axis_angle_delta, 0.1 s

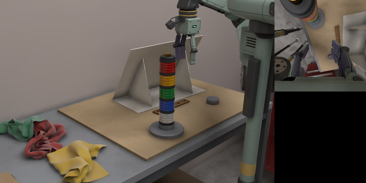R 449 136 273, 0 1 -100, 100 -4 0, 70. Base. Camera -564 902 613, 82 -45 -35, -49 -87 -2

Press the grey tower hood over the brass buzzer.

position: 1.5 -4.3 -3.2; rotation: -1.00 0.02 -0.05 0.3
